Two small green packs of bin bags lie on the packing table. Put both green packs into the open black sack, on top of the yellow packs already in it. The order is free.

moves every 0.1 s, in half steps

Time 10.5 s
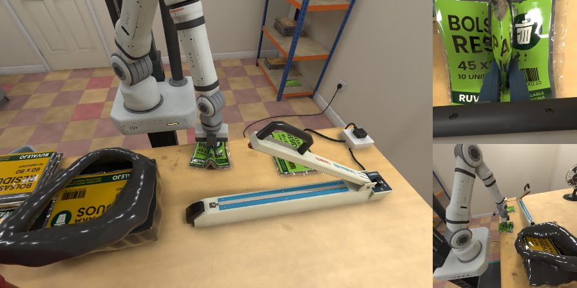C547 R495647375500600500600500500009e465503397

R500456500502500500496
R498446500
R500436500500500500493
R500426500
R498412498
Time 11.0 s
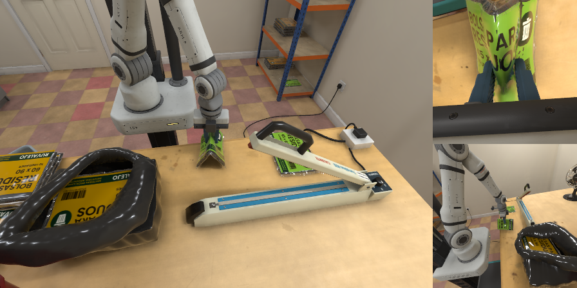C547 R494629375500600500600500500024e453495405

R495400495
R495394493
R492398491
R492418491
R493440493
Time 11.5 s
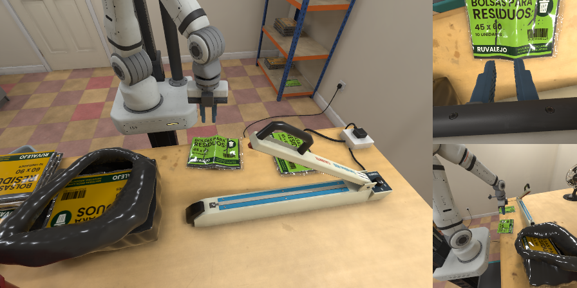C547 R492604373501600500600499500017e435488418

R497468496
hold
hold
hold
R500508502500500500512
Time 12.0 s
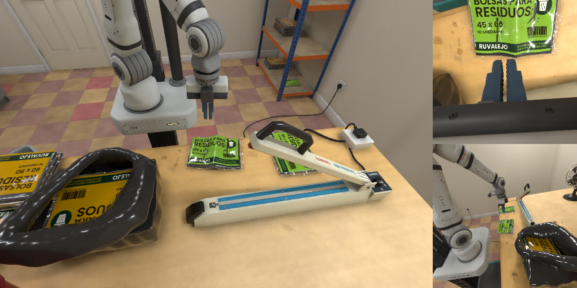C547 R492601373500600500600500500004e433488420

R503514504500500500526
R505518503
R505520503500500500539
R505522505500502500500
R505520505500502500535
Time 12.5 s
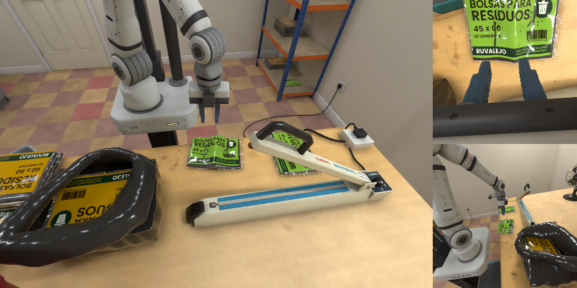C547 R493607374500600500600500499037e436488418

R503520506
R505520503500502500531
R505522503
R505522505500500500528
R505524505
